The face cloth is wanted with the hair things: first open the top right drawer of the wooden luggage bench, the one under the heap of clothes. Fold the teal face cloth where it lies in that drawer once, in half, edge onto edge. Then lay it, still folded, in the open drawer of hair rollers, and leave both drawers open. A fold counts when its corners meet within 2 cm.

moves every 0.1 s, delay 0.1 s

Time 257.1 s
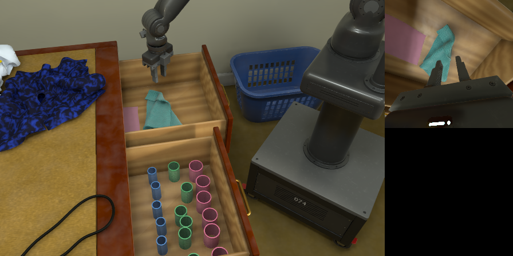C547 R473715509499600504568498573034e546593539

R509495479497540500494
R509497479497540501500
R508500479498540501500e501490482
R507502479499540500500
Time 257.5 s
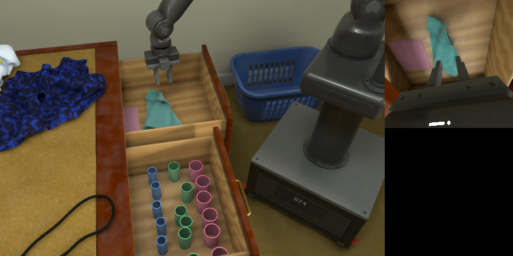C547 R476713502500600501596499529034e547587531

R507505478499540500500
R506507477499540500500
R506509478500539500500
R506512477500539500500
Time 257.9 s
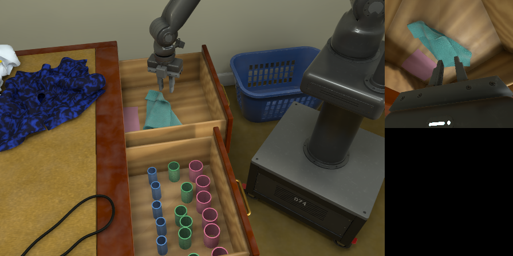C547 R480714491500600499593500464028e546585520

R505513476499540500500
R505513477499540500500
R505512479500537500500
R504510482500530500500
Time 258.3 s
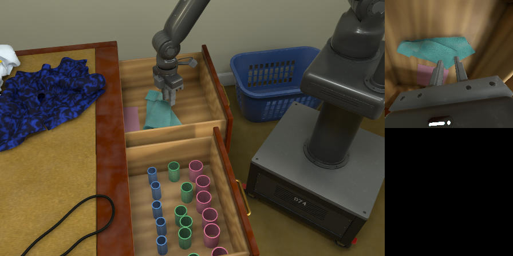C547 R482720482500600499557500418028e545586507

R502507488500521500500
R501503494500511500500
hold
hold
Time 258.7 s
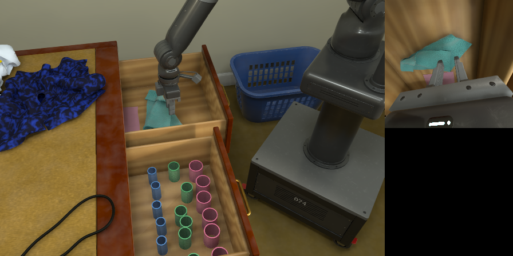C547 R483723476500600500528500404028e545587499

R498502501500490500503
R497506502500479500500
R496510503500471500500
R496511503500465500500
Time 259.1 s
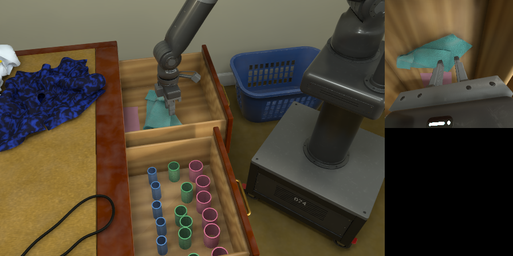C547 R483724477500600500541500409028e544589501

R496511503500463500500
R496511503500463500500
R496511503500463500500
R496512503500463500500
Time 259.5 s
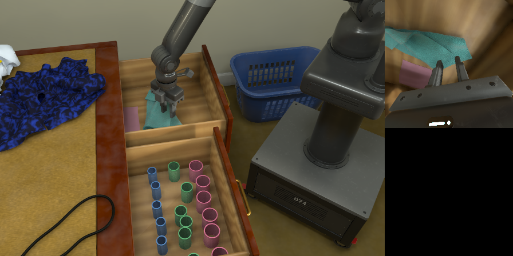C547 R481729478500600500581500442031e541595507

R496510502500465501500
R498510502500470501500
R499513502501482500500
R499517501500493500500
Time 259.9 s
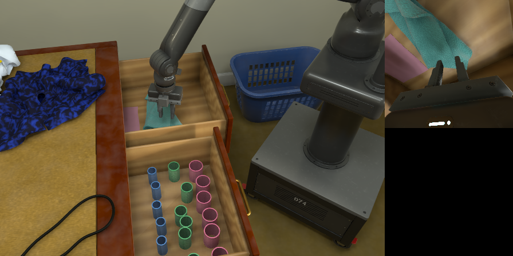C547 R479734479500600499599500489031e539600513

R499518500500498500500
R499517500
R500511499
hold
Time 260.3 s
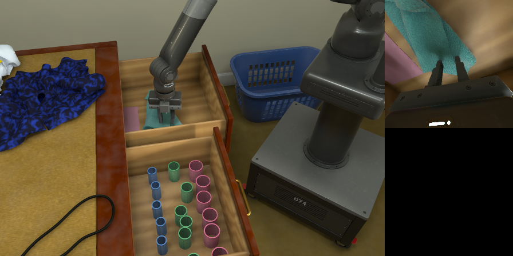C547 R479741479500600500600500496031e537607513

hold
hold
R500501500
R500503500
R500504500
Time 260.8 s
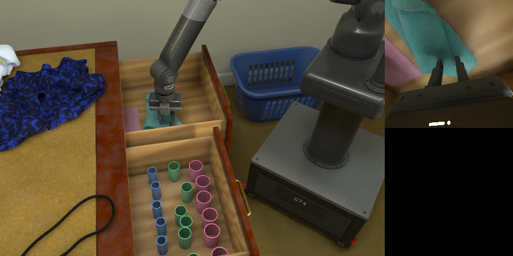C547 R479742479500600500600500496031e537608513

hold
R500501500
R500501500
R500502500
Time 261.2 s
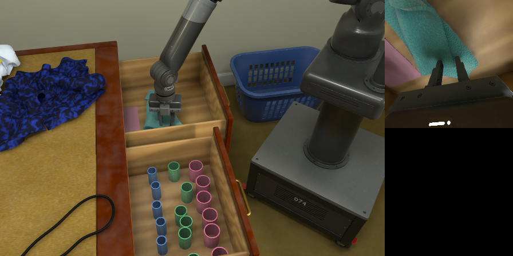C547 R479744479500600500600500496031e536609513

hold
R500501500500500500497
R500501500
hold
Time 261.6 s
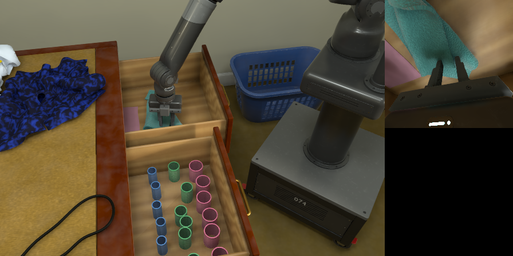C547 R479744479500600500600500496031e536609513

R500500500500500500496
hold
R501500500500500500503
hold
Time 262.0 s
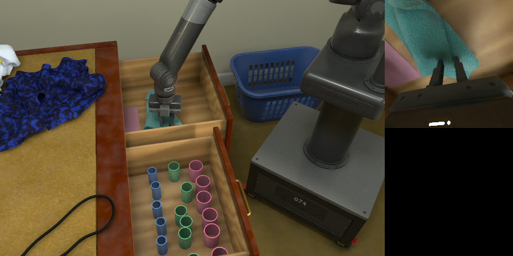C547 R479744479500600500600500496027e536609513

R500500500
hold
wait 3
R500500501500500500490
R500501501500500500490
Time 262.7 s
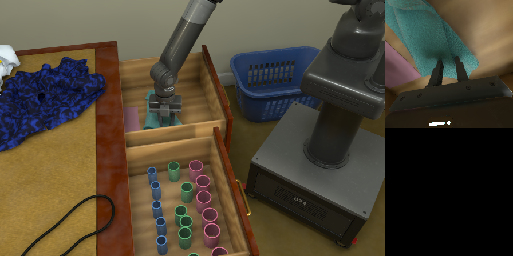C547 R479744479500600500600500496030e536609513

R500501500500500500490
hold
R500501500
R500501500500500500490
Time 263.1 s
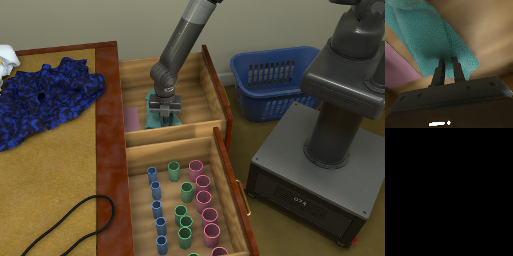C547 R479745479500600500600500496020e536609513

R501501500500500500490
R501501500500500500490
hold
R500500500500500500493
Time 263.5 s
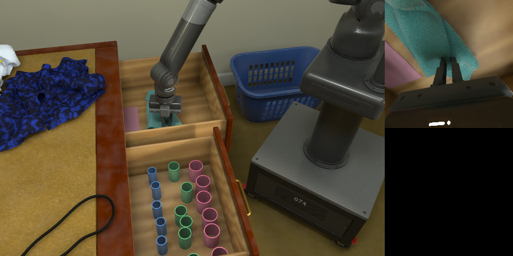C547 R479745479500600500600500496011e536609512

R500500500500500500495
R500501500500500500495
R500501500500500500495
hold
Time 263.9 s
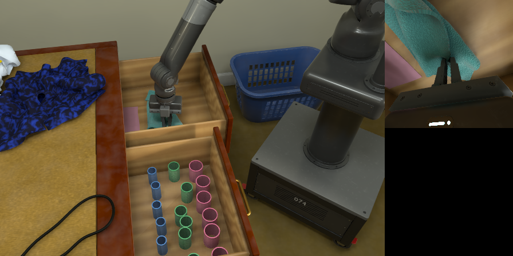C547 R479745479500600500600500496008e536610512

hold
hold
R501501500
R501501500500500499490
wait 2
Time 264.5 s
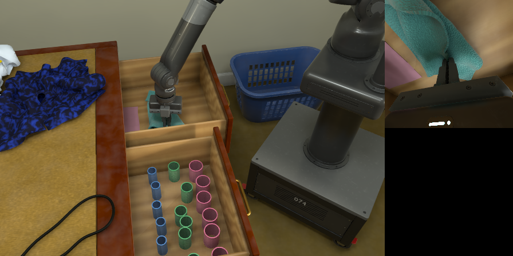C547 R479745479500600500600500496004e536610512

R500501500
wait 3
R501488501500497500500
R502475502500493500500
R503464502500491500500
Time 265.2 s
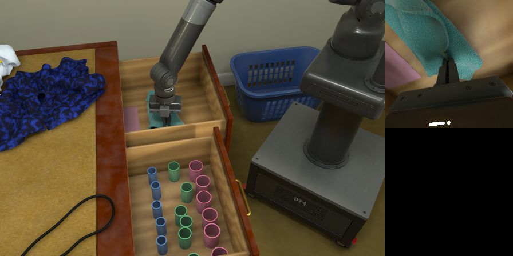C547 R479744479500600500600500497004e536609513

R505460502500489500500
R508458503500489500500
R512460504500488500500
R514467505500485500500
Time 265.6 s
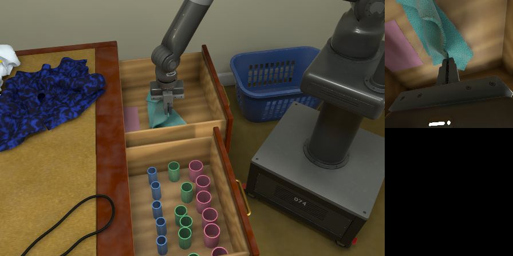C547 R481730480499600500599501510004e541595517

R514474505500482499500
R516479505500481499500
R517480505500481500500
R519480506500481500500
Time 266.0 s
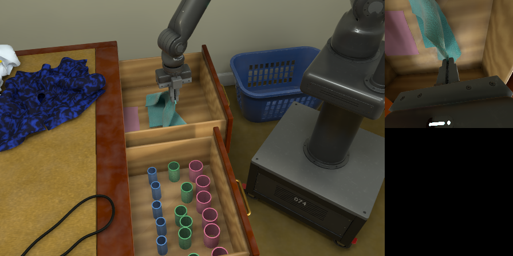C547 R488715482500600500593500536004e546585523

R521480506500481499500
R521480506500481500500
R521480507500481500500
R522480507501481500500
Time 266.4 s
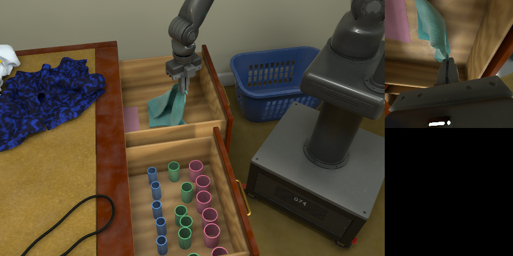C547 R496707485499600499580501560004e553576529

R521481506501481499500
R518484505500484499500
R513488505500488500500
R508493502500493500500
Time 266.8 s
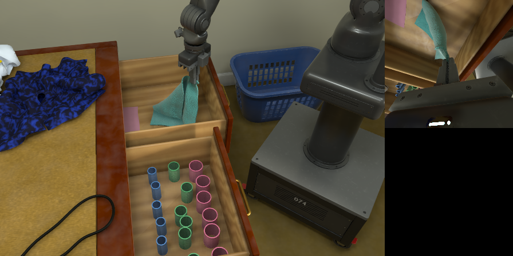C547 R505699488500600500561500579004e560569534

hold
hold
hold
hold
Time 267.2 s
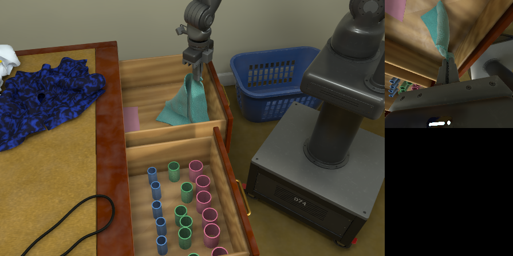C547 R507697488500600500557500582004e561567535

hold
hold
hold
hold
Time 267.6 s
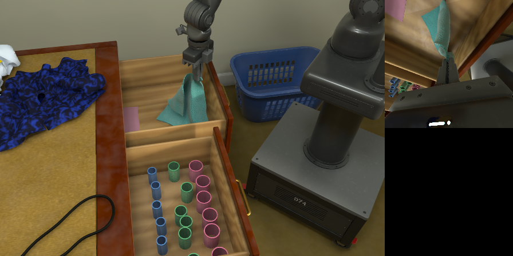C547 R507697488500600500557500582004e561567535

hold
hold
hold
hold
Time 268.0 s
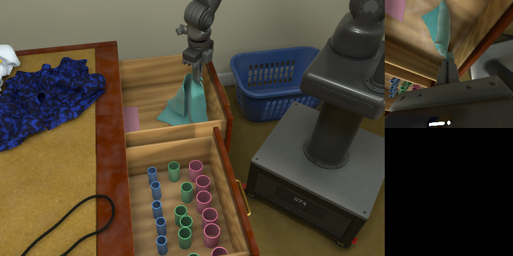C547 R507697488500600500557500582004e561567535

hold
hold
hold
hold
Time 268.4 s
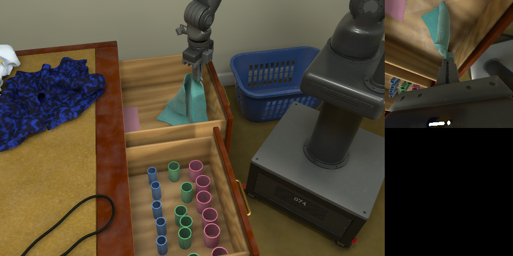C547 R507697488500600500557500582004e561567535

hold
hold
hold
hold
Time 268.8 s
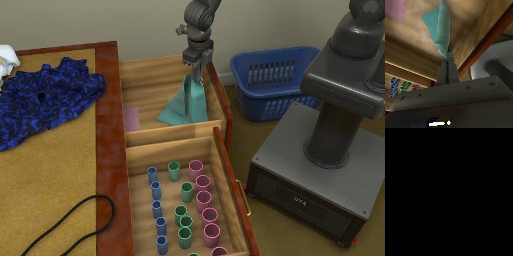C547 R507697488500600500557500582004e561567535

R500505507500494499500
R500511514499489498500
R501516519499486497500
R501518521499483497500
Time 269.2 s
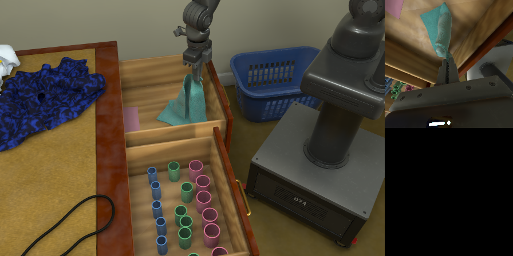C547 R507700492502600499548500588004e560569538

R501519524499482497500
R500521524499483497500
R499524524499484497500
R499526525499485497500
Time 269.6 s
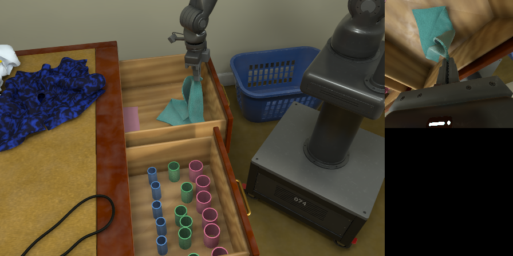C547 R507708501506600498528500596004e558578547

R498528526500487496500
R498529525500489496500
R498530524500490496500
R498530524500490496500
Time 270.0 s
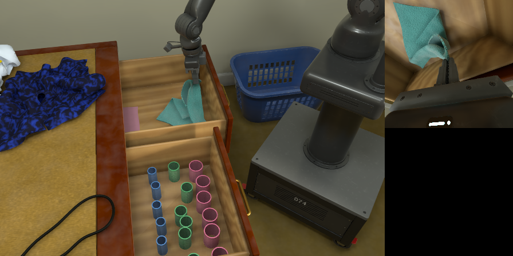C547 R506720511512599499508500600004e555589555

R498528522500491496500
R497525519500493497500
R497522516500495498500
R497521514500497498500
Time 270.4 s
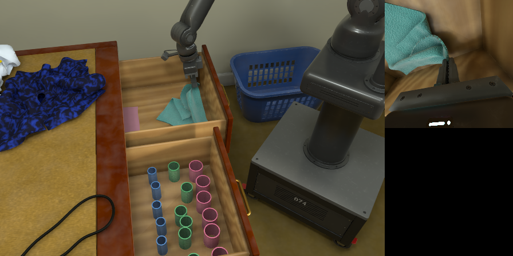C547 R505733521518598501495500600004e552601560

R498520513500498498500
R498517510500498498500
R498509506
R500503502
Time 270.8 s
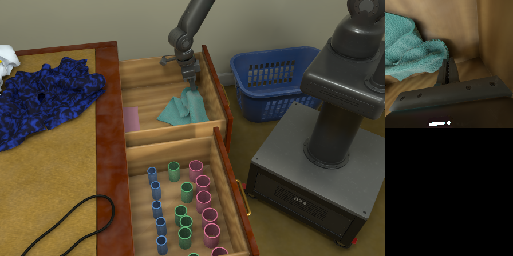C547 R504741526521598501492501600004e550609562

hold
hold
R498504504501500500500
R497508507501500501526
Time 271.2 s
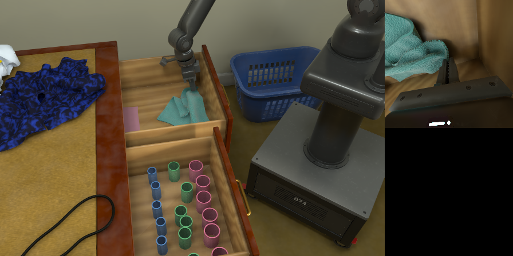C547 R504741527521598501492500600004e550610562

R498507506
R500503502500499500500
R500500500
hold
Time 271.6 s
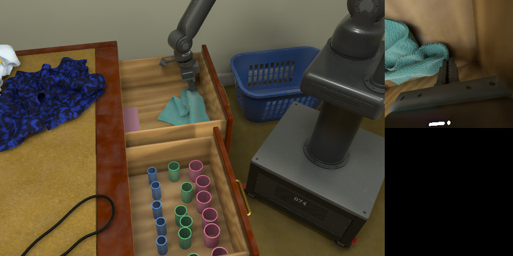C547 R503744528521598502492500600004e550611562

hold
hold
hold
hold
hold
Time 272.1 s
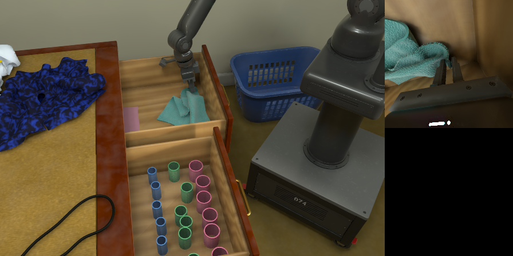C547 R503744528521598502492500600020e550611562

hold
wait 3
R499489501500500501500
R498477500500500502500
R496468491500500504500e508476501
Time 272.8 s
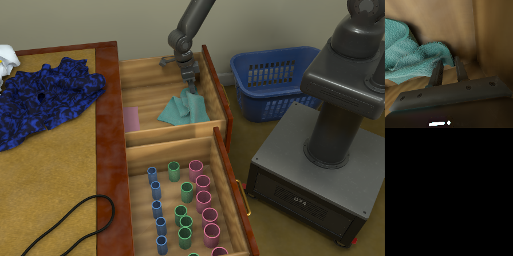C547 R503742528520598502492500600030e550610562

R493466479499500505500
R492471467499499506500
R491480459499498506500
R491488454499498507500
